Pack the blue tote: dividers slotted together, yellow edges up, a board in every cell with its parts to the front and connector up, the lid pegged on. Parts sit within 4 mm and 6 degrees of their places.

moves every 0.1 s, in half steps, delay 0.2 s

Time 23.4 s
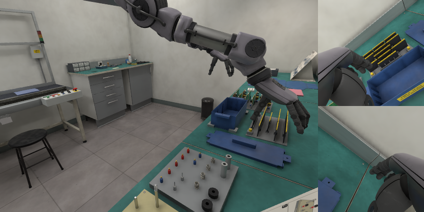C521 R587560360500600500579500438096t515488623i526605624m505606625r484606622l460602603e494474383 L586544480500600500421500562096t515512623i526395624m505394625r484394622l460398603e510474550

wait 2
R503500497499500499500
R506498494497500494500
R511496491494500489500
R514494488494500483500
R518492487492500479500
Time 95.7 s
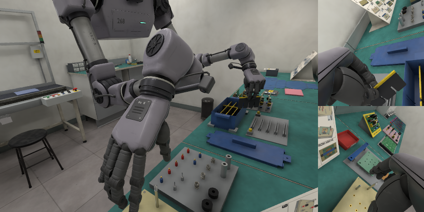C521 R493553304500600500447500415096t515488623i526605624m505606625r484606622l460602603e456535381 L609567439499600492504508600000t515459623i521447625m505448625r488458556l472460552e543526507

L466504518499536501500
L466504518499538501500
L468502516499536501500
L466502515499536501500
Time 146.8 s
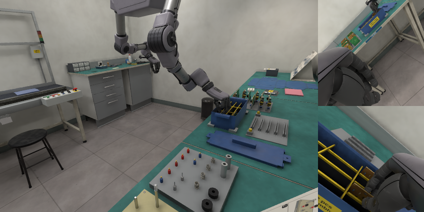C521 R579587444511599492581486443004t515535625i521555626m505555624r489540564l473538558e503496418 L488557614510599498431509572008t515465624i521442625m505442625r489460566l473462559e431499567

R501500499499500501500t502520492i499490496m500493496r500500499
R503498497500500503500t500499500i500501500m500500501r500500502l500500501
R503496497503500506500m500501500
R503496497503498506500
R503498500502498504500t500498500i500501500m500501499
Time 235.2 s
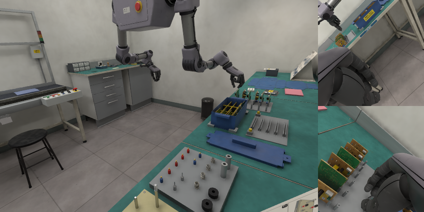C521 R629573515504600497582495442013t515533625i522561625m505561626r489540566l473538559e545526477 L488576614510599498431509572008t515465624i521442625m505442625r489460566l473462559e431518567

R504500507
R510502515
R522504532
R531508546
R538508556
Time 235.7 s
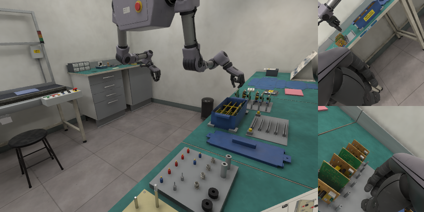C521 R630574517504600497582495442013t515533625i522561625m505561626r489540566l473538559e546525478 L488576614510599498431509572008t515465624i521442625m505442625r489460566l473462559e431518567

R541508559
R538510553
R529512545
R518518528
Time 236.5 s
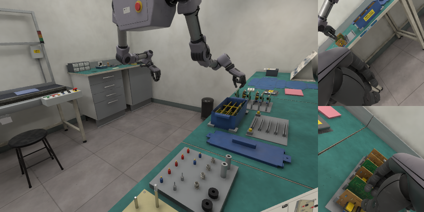C521 R641580533504600497582495442013t515533625i522561625m505561626r489540566l473538559e560515495 L488576614510599498431509572008t515465624i521442625m505442625r489460566l473462559e431518567

R501502501
hold
hold
R500502500
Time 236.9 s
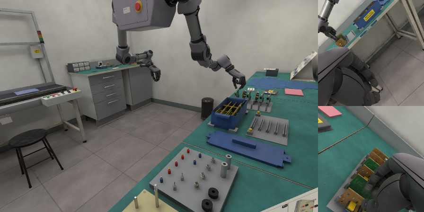C521 R641581533504600497582495442013t515533625i522561625m505561626r489540566l473538559e561514495 L488576614510599498431509572008t515465624i521442625m505442625r489460566l473462559e431518567

R499506499
R499512499
R500516500
R501514501
R501514501
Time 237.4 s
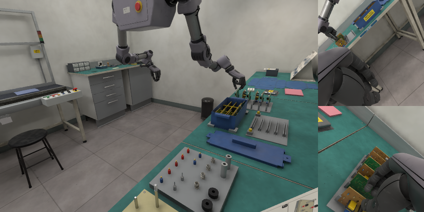C521 R641582533504600497582495442013t515533625i522561625m505561626r489540566l473538559e561514495 L488576614510599498431509572008t515465624i521442625m505442625r489460566l473462559e431518567

R500510500
R500506500
R499502501
hold
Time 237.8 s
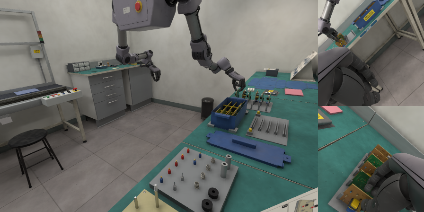C521 R641585533504600497582495442013t515533625i522561625m505561626r489540566l473538559e562513496 L488576614510599498431509572008t515465624i521442625m505442625r489460566l473462559e431518567

hold
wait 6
Rt500504500i500497500m500496500
Rt500506500i500496500m500494500
Ri500496500
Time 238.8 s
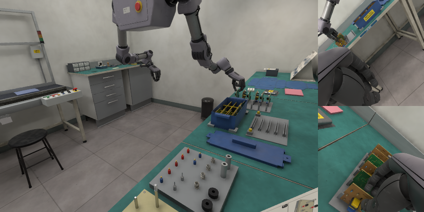C521 R641585533504600497582495442013t515533625i522561625m505561626r489540566l473538559e562513496 L488576614510599498431509572008t515465624i521442625m505442625r489460566l473462559e431518567

Rt500505500i500496500m500494500
Rt500505500i500496500m500494500
Rt500505500i500495500
Rt500502500m500498499
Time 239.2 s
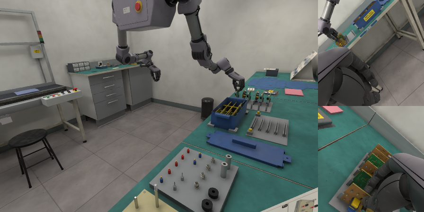C521 R641585533504600497582495442002t515538625i521556625m505555626r489540566l473538559e562513496 L488576614510599498431509572008t515465624i521442625m505442625r489460566l473462559e431518567

Rt502515494i500495497m500492495r500500499l500500499
R499502501t504528486i499489494m500486491r500500497l500500497
Rt505536480i499484492m500482489
Rt505534481m500482489r500500497
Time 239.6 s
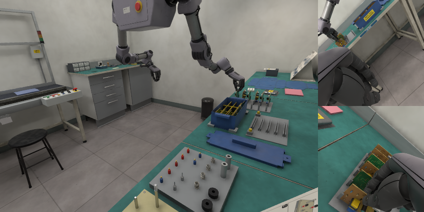C521 R641585533504600497582495442000t515540625i521553626m505553626r489540566l473538559e562513496 L488576614510599498431509572008t515465624i521442625m505442625r489460566l473462559e431518567

R500496500r500500497l500500498
R500492500i499483492l500500498
R500486500r500500497l500500498
R500478500r500501497l500500498
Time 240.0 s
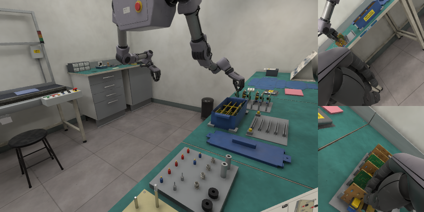C521 R641585534504600497582495443000t515543624i521553625m505552626r489540562l473538556e562513496 L488576614510599497431509572008t515465624i521442625m505442625r489460566l473462559e431518567

R500472500
R500470500r500501497l500501498
R500466500
R500462500
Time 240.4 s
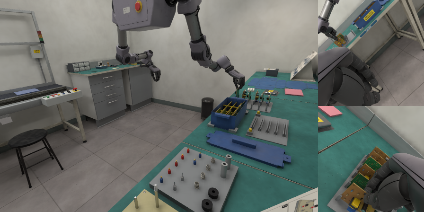C521 R641581534504600497582495443000t515543624i521553625m505552626r488541559l473538554e560514495 L488576614510599497431509572008t515465624i521442625m505442625r489460566l473462559e431518567

R500456500r500501499l500501499
R500450500
R499448499
R496448496l500501499
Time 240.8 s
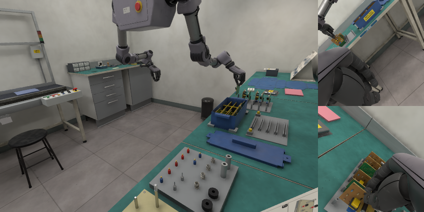C521 R641573533504600497582495443000t515543624i521554625m505552625r488542556l473539552e559515494 L488576614510599497431509572008t515465624i521442625m505442625r489460566l473462559e431518567

R485460481
R469478460
R455494437497500500500
R447500428
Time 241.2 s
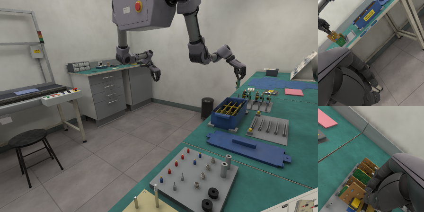C521 R640563532504600497582495443000t515543624i521554625m505552625r488542556l472540551e557517492 L488576615510599498431509572008t515465624i521442625m505442625r489460566l473462559e431518567

R446500426499500499500
R446502426
R446504426
R446504426
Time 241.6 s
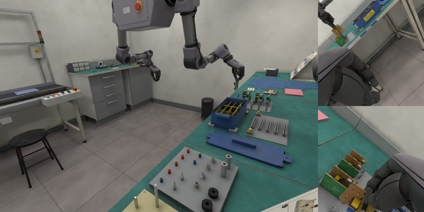C521 R630562518505600497582494443000t515543624i521554625m505552625r488542556l472540551e546524480 L488576614510599497431509572008t515465624i521442625m505442625r489460566l473462559e431518567

R445502425499500499500
R445504425
R443506423
R443504426
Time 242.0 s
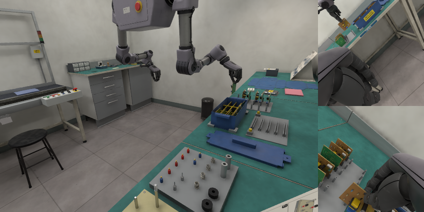C521 R619563503506600496582493443000t515543624i521554625m505552625r488542556l472540551e534528466 L488576614510599497431509572008t515465624i521442625m505442625r489460566l473462559e431518567

R443502426497500500500
R443502423
R445502422
R446502423
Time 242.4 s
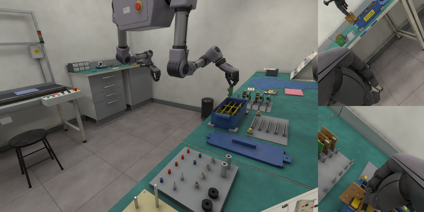C521 R607563488506600496582493443000t515543624i521554625m505552625r488542556l472540551e521528452 L488576614510599497431509572008t515465624i521442625m505442625r489460566l473462559e431518567

R446502429499500499500
R448502433
R458502446 L500500500
R471500461
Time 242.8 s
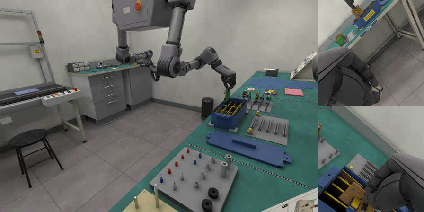C521 R596564472507600495582492443000t515543624i521554625m505552625r488542556l472540551e509523437 L488576614510599497431509572008t515465624i521442625m505442625r489460566l473462559e431518567

R485500478
R494500492
hold
hold
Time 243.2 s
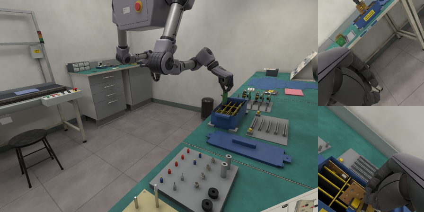C521 R589564463507600495582491443000t515543624i521554625m505552625r488542556l472540551e502518428 L488576614510599497431509572008t515465624i521442625m505442625r489460566l473462559e431518567

R500502500
R499506499500496500500
R499510499500494500500
R499516499499494501500
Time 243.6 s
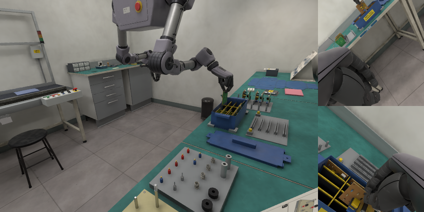C521 R589564463507600495582491443000t515543624i521554625m505552625r488542556l472540551e502518428 L488576614510599498431509572008t515465624i521442625m505442625r489460566l473462559e431518567

R501522499
R501528499
R500530500
R499530499
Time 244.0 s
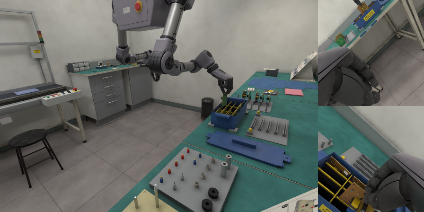C521 R589568463506600494584492446000t515543624i521554625m505552625r488542556l472540551e501518427 L488576614510599498431509572008t515465624i521442625m505442625r489460566l473462559e431518567

R500530500
R501530499
R501528501
R499524501t506532482
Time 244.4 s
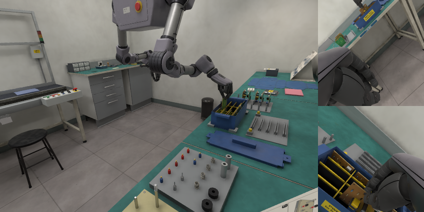C521 R589574463506600494584492446000t515543624i521554625m505552625r488542556l472540551e502518426 L488576614510599498431509572008t515465624i521442625m505442625r489460566l473462559e431518567

R499518501
R500512500
hold
R500502500
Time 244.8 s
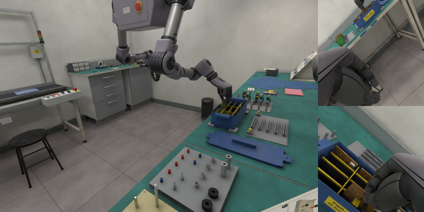C521 R589579463506600494584492446000t515543624i521554625m505552625r488542556l472540551e503518427 L488576614510599498431509572008t515465624i521442625m505442625r489460566l473462559e431518567

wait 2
R500502500
R500506500
R500510500
R501512501501498499500
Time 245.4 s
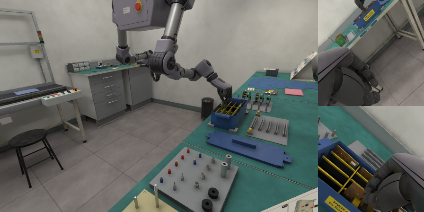C521 R589580463506600494584492446000t515543624i521554625m505552625r488542556l472540551e503518427 L488576614510599498431509572008t515465624i521442625m505442625r489460566l473462559e431518567

R500514500
R499514501
R499514501
R499512501
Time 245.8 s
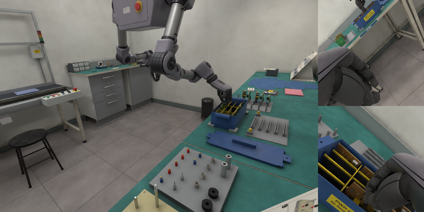C521 R589582463507600495584491447000t515543624i521554625m505552625r488542556l472540551e503519427 L488576614510599498431509572008t515465624i521442625m505442625r489460566l473462559e431518567

R500512500500498500500
R500512500
R500510500
hold
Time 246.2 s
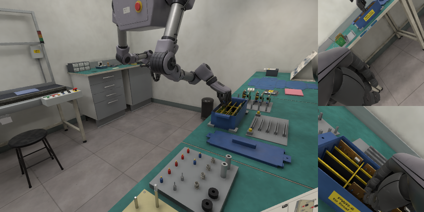C521 R588585463507600495584491447000t515543624i521554625m505552625r488542556l472540551e504519427 L488576614510599498431509572008t515465624i521442625m505442625r489460566l473462559e431518567

R500502500
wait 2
Rt503517493i499491496m500491495
Rt500500501i500499500m500499500
R501502501t500499500i500501500m500501500
hold
R500502500t500501499i500501500m500501500
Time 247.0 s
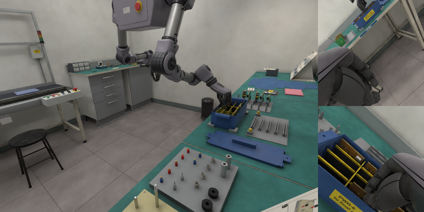C521 R589586463507600495585491448000t515541625i521554625m505552626r488542556l472540551e504519427 L488576614510599497431509572008t515465624i521442625m505442625r489460566l473462559e431518567

Rt500500499i500501499m500501499
Rt500497499i500503499m500503499
Rt500496499i500503499m500503499
Rt500495500i500503500m500503500
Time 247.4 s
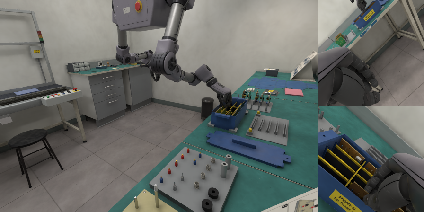C521 R589586463507600495585491448000t515541624i521556625m505555626r488542556l472540551e504519427 L489576614510599497431509572008t515465624i521442625m505442625r489460566l473462559e431518567

Ri500501501m500501501
Rt499494502i500500501r500498510l501498509
Rt500497501i500501500m500499499
R499500501t500504500i500497499m500495498r500499506l500499505
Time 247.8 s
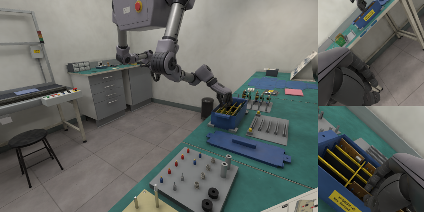C521 R589586463507600495585491448003t516541622i522560625m505558626r488542556l472540551e504519427 L489576614510599497431509572008t515465624i521442625m505442625r489460566l473462559e431518567

Rt501510497i500495498m500493497r500501498l500500498
Rt501509497r500500497l500500497
Rt500506498r500500497l500500498
Rt500503499i500498500m500497499r500500497l500500498
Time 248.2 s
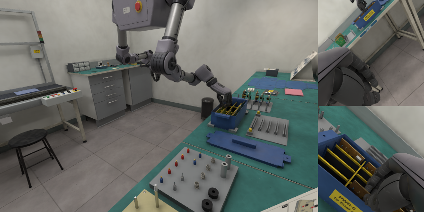C521 R589586463507600495585492448000t516543622i521557624m505554624r489541563l473538557e504519427 L488576614510599498431509572008t515465624i521442625m505442625r489460566l473462559e431518567

Rt500501500i500499500m500498500
Rt500499500m500499500r500501497l500500498
R500496500t500498501i500501500m500501500l500501498
R500490500t500498501r500500501l500501500
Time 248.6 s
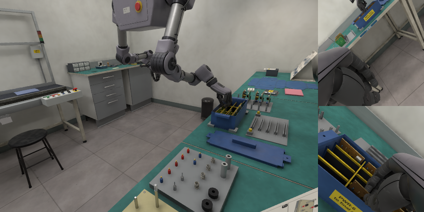C521 R589586463507600495585491448000t516542623i521558625m505554625r488541559l473538554e504519427 L488576614510599498431509572008t515465624i521442625m505442625r489460566l473462559e431518567

R500478500l500500501
R500468500t500498500m500502500r500499503l500500503
R506464506t499496501i500499501m500503501r500499506l500499505
R513466512
